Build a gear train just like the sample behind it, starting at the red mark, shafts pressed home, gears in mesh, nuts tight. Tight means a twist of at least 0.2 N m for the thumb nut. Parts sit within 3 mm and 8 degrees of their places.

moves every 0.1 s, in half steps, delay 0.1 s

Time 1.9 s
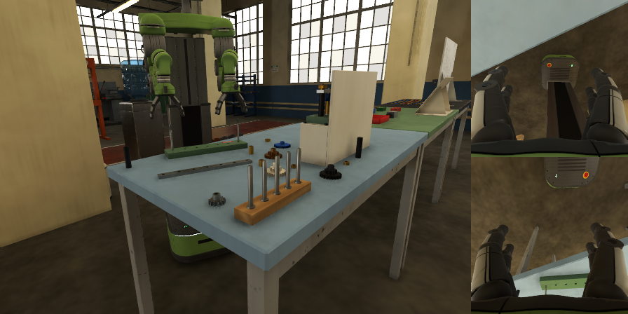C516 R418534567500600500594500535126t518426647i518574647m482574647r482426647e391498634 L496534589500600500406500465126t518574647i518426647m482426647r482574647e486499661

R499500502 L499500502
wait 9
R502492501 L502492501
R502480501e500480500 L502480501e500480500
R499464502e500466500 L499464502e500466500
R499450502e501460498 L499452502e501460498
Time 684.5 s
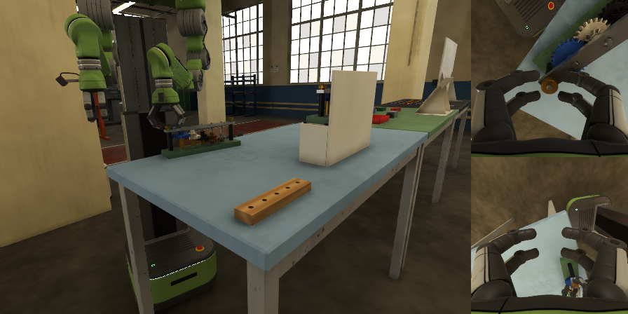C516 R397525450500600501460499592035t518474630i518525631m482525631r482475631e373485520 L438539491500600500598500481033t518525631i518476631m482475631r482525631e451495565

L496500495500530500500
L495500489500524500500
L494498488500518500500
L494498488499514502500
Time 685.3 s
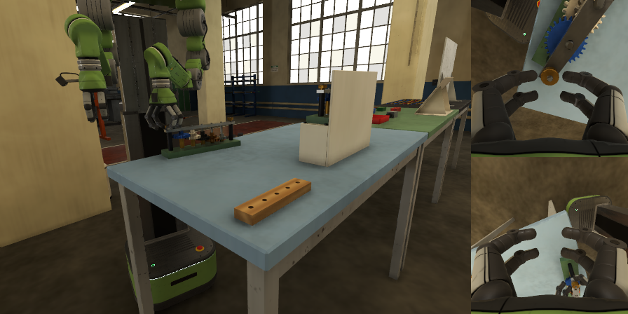C516 R397525450500600501460500592035t518474630i518525631m482525631r482475631e373485520 L436539487500600500591500459035t518526631i518475631m482475631r482525631e450494561

hold
hold
Lt500493500i500505500m500505500r500495500
hold
Li500505500m500505500r500495500
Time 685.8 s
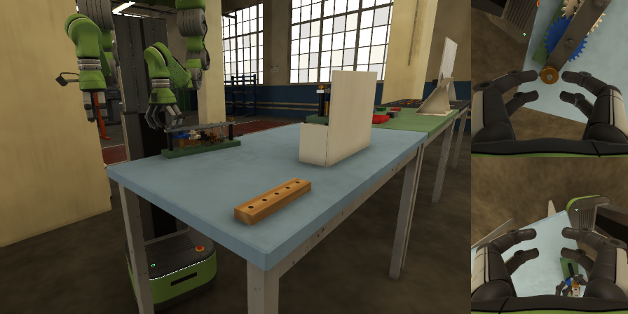C516 R397525450500600501460499592035t518474630i518525631m482525631r482475631e373485520 L437539487500600500591500459025t518520631i518478631m482478631r482522631e450494561

Li500505500m500505500r500495500
Li500505500m500505500r500495500
Lt500504500i500505500m500505500r500495500
Li500500499m500505500r500495500
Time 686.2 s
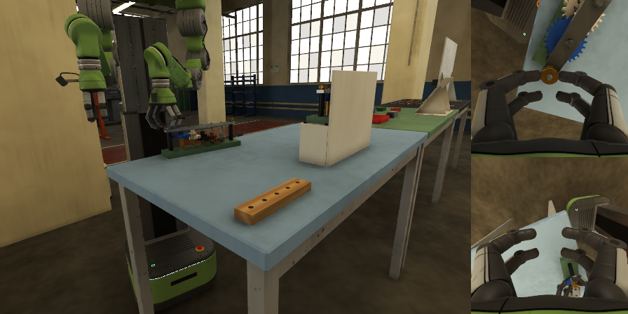C516 R397525450500600501460500592035t518474630i518525631m482525631r482475631e373485520 L436539487500600500591500459023t518521631i518482631m482484631r482516631e450494561

Lm500505500r500495500
Lm500505500r500495500
Lm500505500r500495500
Lm500505500r500495500
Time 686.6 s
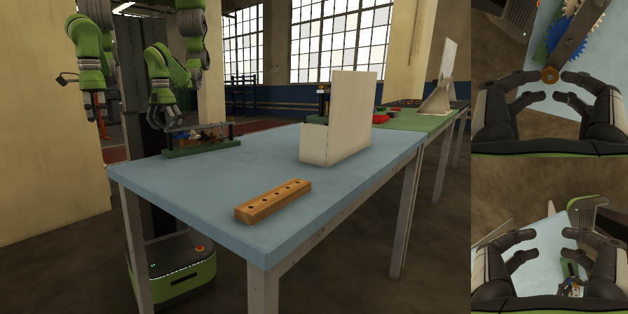C516 R397525450500600501460499592035t518474630i518525631m482525631r482475631e373485520 L437539487500600500591500459026t518523631i518480630m482489631r482511631e450494561

Lm500505500r500495500
Lm500505500r500495500
Lt500496499m500501499r500499499
Lt500490496i500509496m500507494r500492494
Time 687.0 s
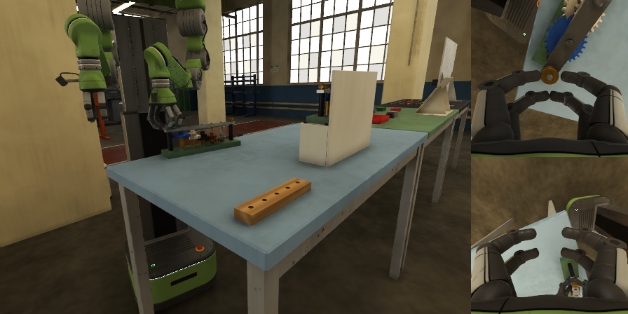C516 R397525450500600501460500592035t518474630i518525631m482525631r482475631e373485520 L437539487500600500591500459026t518522631i518480630m482493631r482507631e450494561

Lt500484493i500518491m500516488r500484488
Lt500484492i500523487m500520485r500480485
Lt500493497i500511495m500510494r500490494
Lt500502500i500499500m500499501r500501501
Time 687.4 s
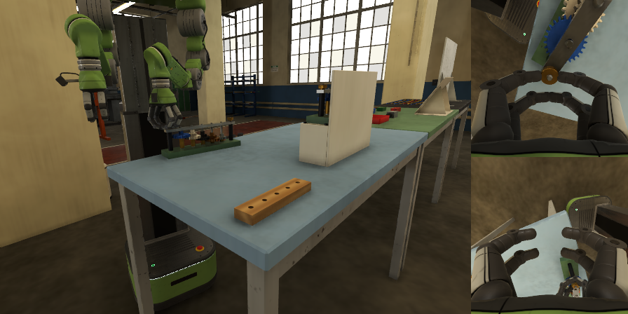C516 R397525450500600501460500592035t518474630i518525631m482525631r482475631e373485520 L437539487500600500591500459019t518517630i518482630m482494629r482505629e450494561

Lt500503500i500498500m500498501r500503501
Lt500504500i500497500m500497501r500503501
Lt500503500i500497500m500497500r500503500
Lt500504500i500497500m500496500r500503500
Lt500508502i500491501m500487501r500513501
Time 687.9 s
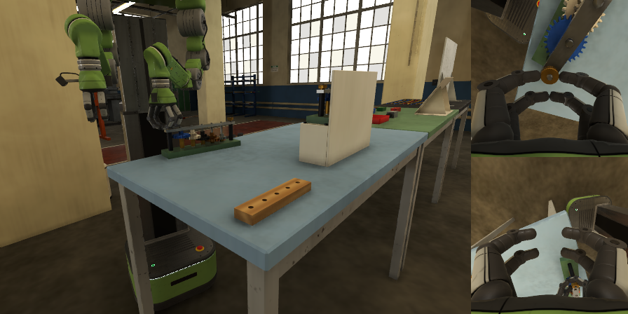C516 R397525450500600501460499592035t518474630i518525631m482525631r482475631e373485520 L437539487500600500591500459027t518522630i518479630m482491629r482509630e450494561

Lt500506501m500484501r500517501
Lt500503501i500495501m500486501
Lt500499499i500499500
L500496503i500502500
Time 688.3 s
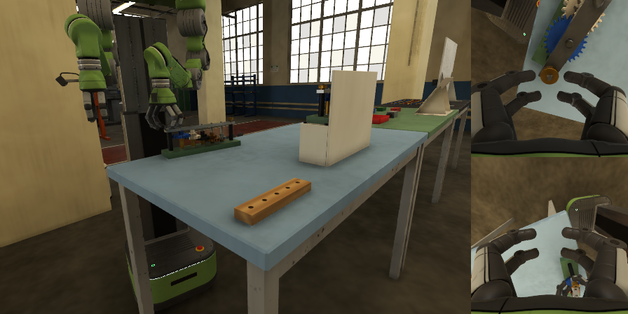C516 R397525450500600501460500592035t518474630i518525631m482525631r482475631e373485520 L437539487500600500591500459039t518527631i518472631m482476631r482524631e450494561

L500494503500502500500
L498488503500506500500
L498482503500508500500
L498480503500508500500
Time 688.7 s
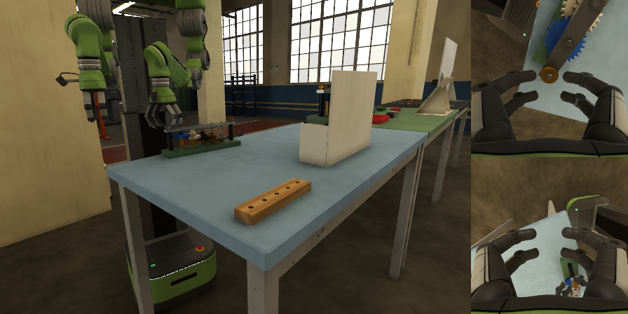C516 R397525450500600501460499592035t518474630i518525631m482525631r482475631e373485520 L436538487500600500590500456036t518526630i518474631m482474631r482526631e450492561

L499482504500510500500
L500486503500508500500
hold
hold
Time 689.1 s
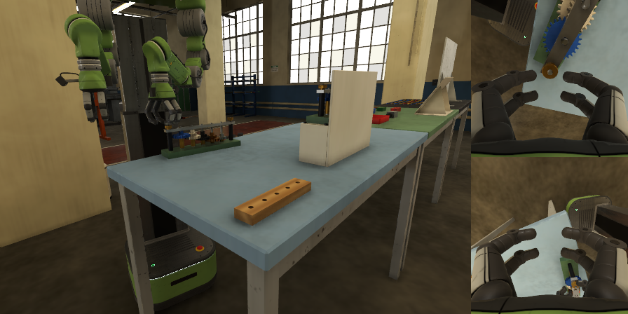C516 R397525450500600501460499592035t518474630i518525631m482525631r482475631e373485520 L436534487500600500587500451036t518526630i518474631m482474631r482526631e450491561

hold
Lt500502503i500498502m500498502r500502502
Lt500511511i500488510m500488510r500512510
Lt500524515i500471516m500470516r500529516
Lt501539514i500464514m500463514r500537514
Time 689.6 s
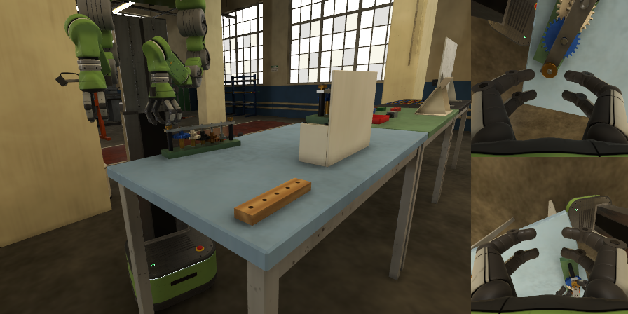C516 R397525450500600501460500592035t518474630i518525631m482525631r482475631e373485520 L436535487500600500587500451059t518537640i518462640m482463640r482538640e450491561

Lt501537506i500468507m500468507r500532507
Li500478501m500478501r500522501
Lr500511499
Li500495499
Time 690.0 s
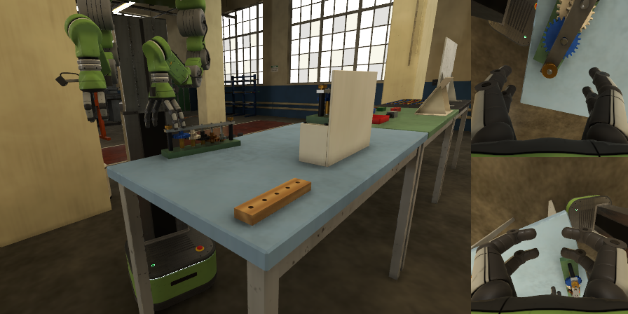C516 R397525450500600501460499592035t518474630i518525631m482525631r482475631e373485520 L436535487500600500587500451126t519573647i518427647m482428647r482572647e450491561

hold
Lt500492500i500505500m500505500r500496500
Lt500492500
Lt500494500r500495500
Lt500498500i500504499m500503499r500496499
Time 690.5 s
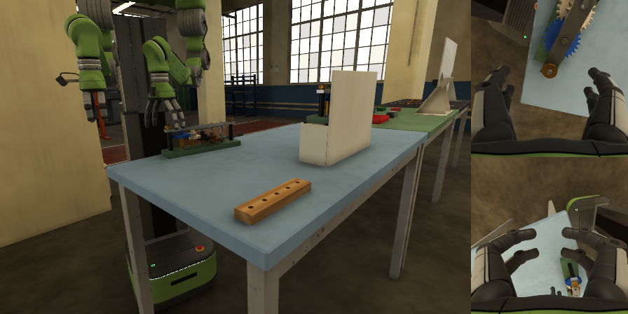C516 R397525450500600501460499592035t518474630i518525631m482525631r482475631e373485520 L436535487500600500587500451118t519566647i518432647m482432647r482567647e450491561

Lt500500501i500503501m500503501r500497501
Lt500491502i500516503m500516503r500484503
Lt500500501i500502500m500502500r500497500
Lt500492502i500515502m500514502r500485502
Lt500504499i500493498m500493498r500507498
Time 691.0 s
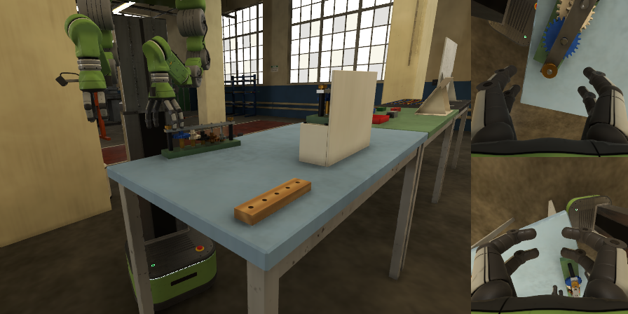C516 R397525450500600501460499592035t518474630i518525631m482525631r482475631e373485520 L436535487500600500587500451106t519563648i518441648m482440648r482559648e450491561

Lt500503498m500494498
Lt500501498i500497498m500497498r500502498
Lt500495499i500501499m500501499r500499499
hold
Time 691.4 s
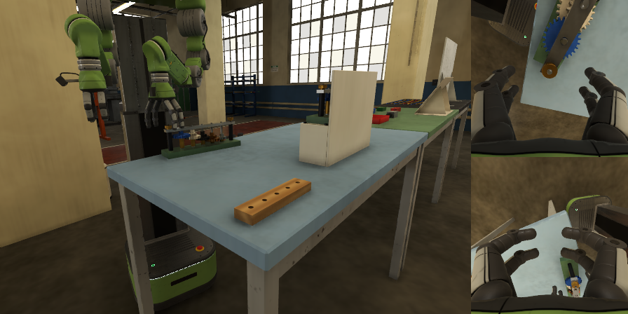C516 R397525450500600501460499592035t518474630i518525631m482525631r482475631e373485520 L436535487500600500587500451109t519563647i518438647m482438647r482561647e450491561

Lt500497500i500499500m500499500
Lt500493501i500507501m500508501r500492501
Lt499500500i500501500m500501500r500499500
Lt500497501i500506501m500507501r500493501
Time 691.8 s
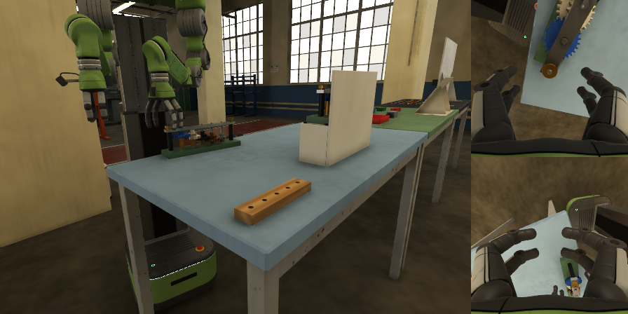C516 R397525450500600501460499592035t518474630i518525631m482525631r482475631e373485520 L436535487500600500587500451096t519555647i518443648m482443648r482556648e450491561

Lt500489500i500518500m500518500r500481500
Lt500498499i500502499m500502499r500498499
Lt500500499i500500499m500500499r500499499
Lt500502499i500496499m500496499
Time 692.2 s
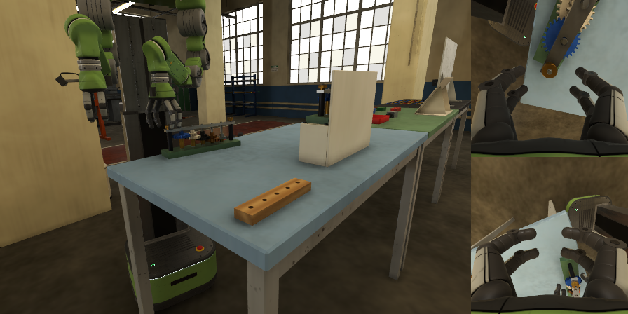C516 R397525450500600501460499592035t518474630i518525631m482525631r482475631e373485520 L436535487500600500587500451089t518553647i518448647m482448647r482550647e450491561

Li500500499
Lt500493501i500512500m500512500r500488500
Lt500499500i500501500m500501500r500500499
Lt500495500i500504500m500504500r500496500
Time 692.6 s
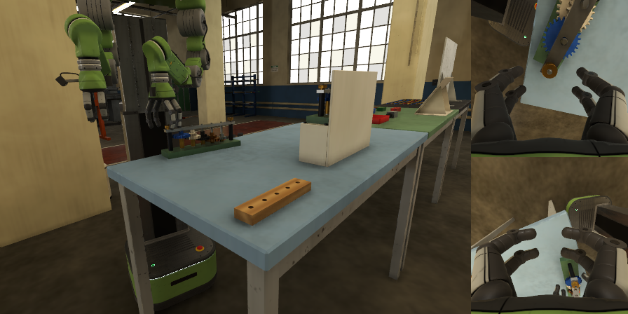C516 R397525450500600501460499592035t518474630i518525631m482525631r482475631e373485520 L436535487500600500587500451078t518548647i518454647m482455647r482544647e450491561

Li500503500m500502500r500499500
hold
Lt500497500r500497500
Lt500501500i500501500m500501500r500499500
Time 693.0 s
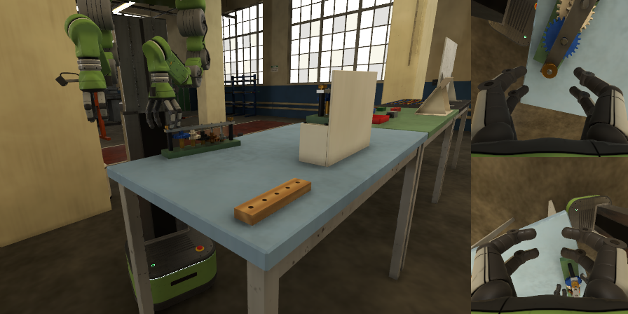C516 R397525450500600501460499592035t518474630i518525631m482525631r482475631e373485520 L436535487500600500587500451072t518545647i518457647m482456647r482544647e450491561

Lt500494500i500509499m500509499r500491499
Lt500498500i500500499m500501500r500499500
Lt500494499i500507499m500507499r500493499
Lt500498500i500502500m500502500r500498500
L499502502t500495500i500504500m500505500r500496500
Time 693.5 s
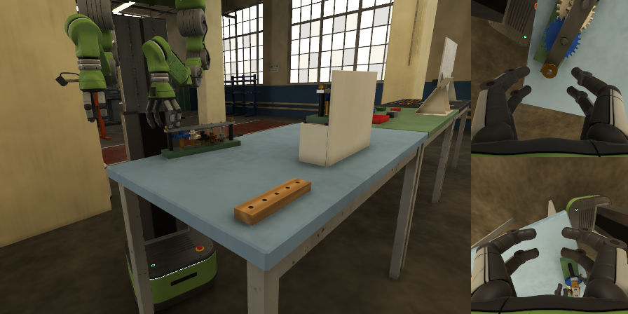C516 R397525450500600501460499592035t518474630i518525631m482525631r482475631e373485520 L436535487500600500587500451062t518540646i518462646m482462646r482538646e450491561

L499504502t500491500i500505500m500505500r500495500
L500504503t500489500m500505500
L500502503t500489500i500509500m500505500r500491500
L500502503t500495500i500505500m500505500r500495500
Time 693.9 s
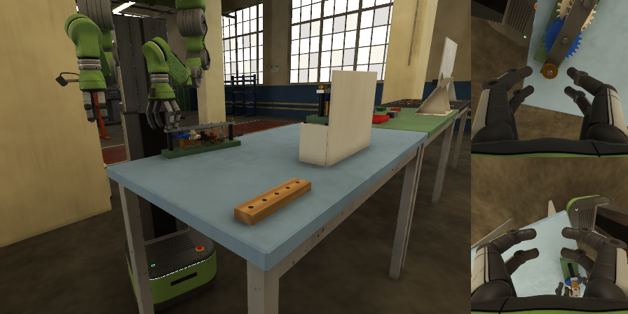C516 R397525450500600501460499592035t518474630i518525631m482525631r482475631e373485520 L436536487500600500587500451046t518530646i518467646m482467647r482533646e450491561

Lt500496500i500504500m500505500r500495500
Li500504500m500505500r500496500
Lt500497499m500504499
Lt500491498i500513497m500512497r500487497
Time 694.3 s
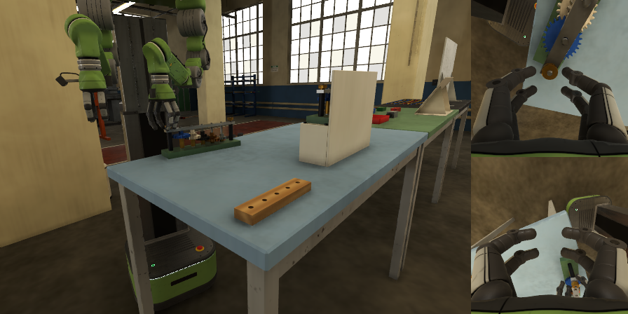C516 R397525450500600501460499592035t518474630i518525631m482525631r482475631e373485520 L436536487500600500587500451038t518526646i518472646m482472647r482528646e450491561

Lt500499500i500501500m500502500r500499500
Lt500493499i500510498m500511498r500490498
Lt500500502i500500502m500500502r500500502
Lt500497501i500502501m500503501r500497501
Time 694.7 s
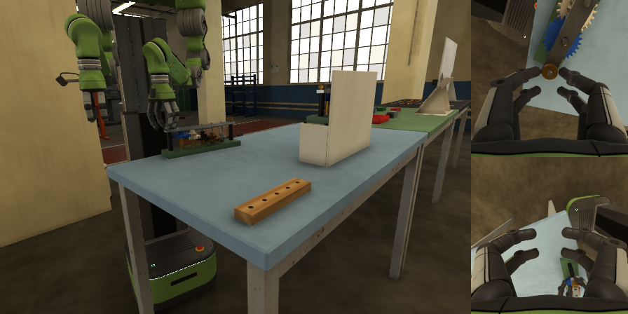C516 R397525450500600501460499592035t518474630i518525631m482525631r482475631e373485520 L436536487500600500587500451023t518520646i518480645m482481645r482519645e450491561

Lt500497501i500497501m500502501r500498501
Lt500495500m500504500r500496500
Lt500499500m500504500r500496500
L499500502m500504500r500496500
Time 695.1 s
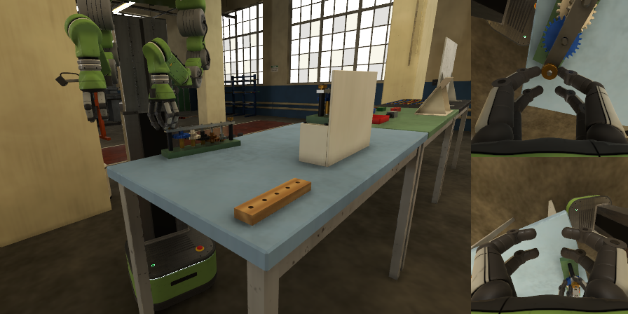C516 R397525450500600501460499592035t518474630i518525631m482525631r482475631e373485520 L436536487500600500587500451024t518518647i518478646m482483646r482516646e450491561

Lm500504500r500496500
Lm500504500r500496500
Lm500504500r500496500
Lm500504500r500496500
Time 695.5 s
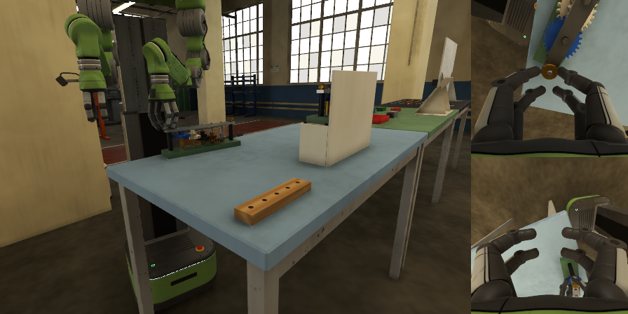C516 R397525450500600501460500592035t518474630i518525631m482525631r482475631e373485520 L436536487500600500587500451025t518519647i518478646m482487646r482512646e450491561

Lm500504500r500496500
Lm500504500r500496500
Lm500504500r500495500
Lm500504500r500495500
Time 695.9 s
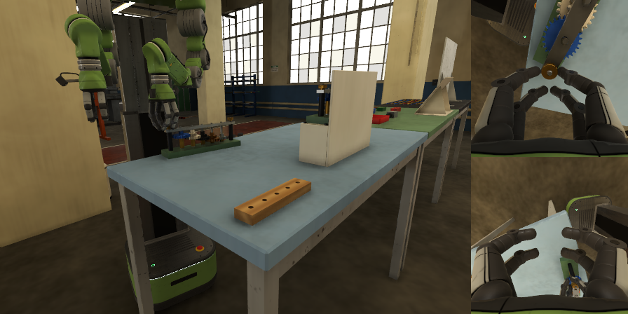C516 R397525450500600501460499592035t518474630i518525631m482525631r482475631e373485520 L436536487500600500587500451025t518519647i518478646m482492646r482507647e450491561

Lm500504500
Lt500488496i500515495m500514493r500486493
Lt500478490i500529487m500527483r500473482
Lt500471485i500537480m500535474r500465473
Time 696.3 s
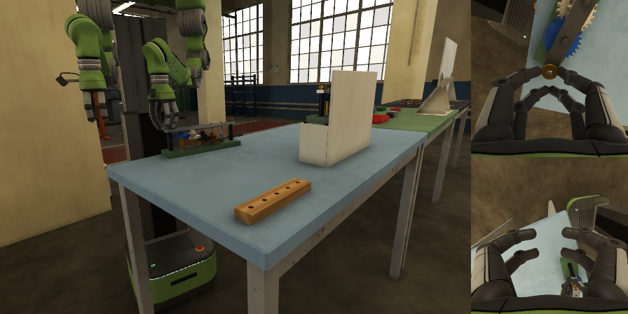C516 R397525450500600501460499592035t518474630i518525631m482525631r482475631e373485520 L436536487500600500587500451019t518517646i518482645m482494646r482505646e450492561

Li500534481
Li500535481m500535475r500466475
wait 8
L499498504500502500500
L496498505500512500500
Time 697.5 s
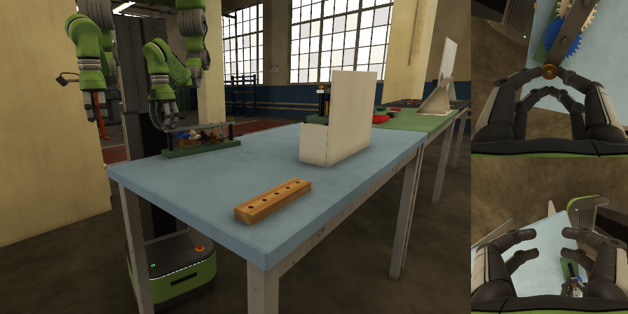C516 R397525450500600501460499592035t518474630i518525631m482525631r482475631e373485520 L436536487500600500586500450017t519516646i518482645m482495645r482504645e450492561

L496498505500524500500
L495498506500530500500
L495498506498530499500
L495498506500530500500
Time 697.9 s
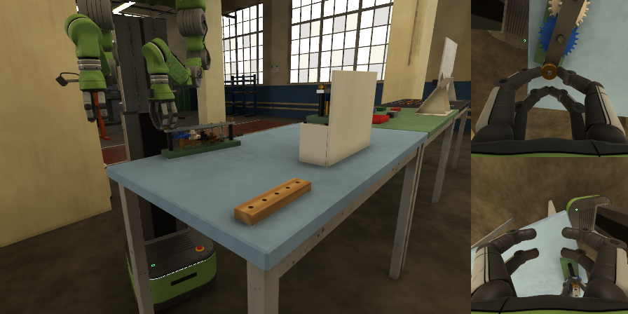C516 R397525450500600501460499592035t518474630i518525631m482525631r482475631e373485520 L435536488500600500574500433018t519516646i518483645m482495645r482504645e449491562

L497498508500528500500
L498498506500518500500
hold
L499498504500502500500
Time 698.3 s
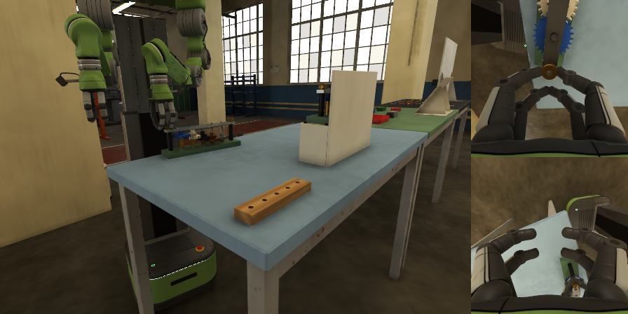C516 R397525450500600501460499592035t518474630i518525631m482525631r482475631e373485520 L435536488500600500566500425018t519516646i518483645m482495645r482504645e449490562

hold
L500498503500502500500
L499498504500512500500
L498498506500524500500
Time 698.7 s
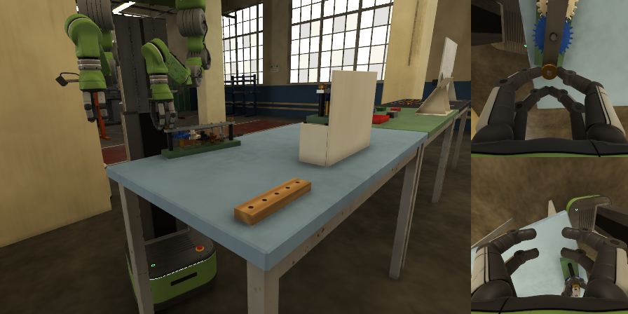C516 R397525450500600501460499592035t518474630i518525631m482525631r482475631e373485520 L435536488500600500561500421018t519516646i518482645m482495645r482504645e449490562

L497498508500530500500
L497498508500530500500
L497498508500530500500
L498496509500528500500
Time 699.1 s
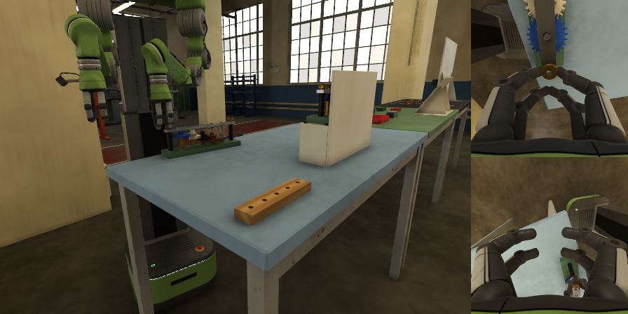C516 R397525450500600501460499592035t518474630i518525631m482525631r482475631e373485520 L434536489500600500545500411018t519516646i518482645m482495645r482504645e449489563

L500496507500518500500
L499498504500508500500
hold
hold
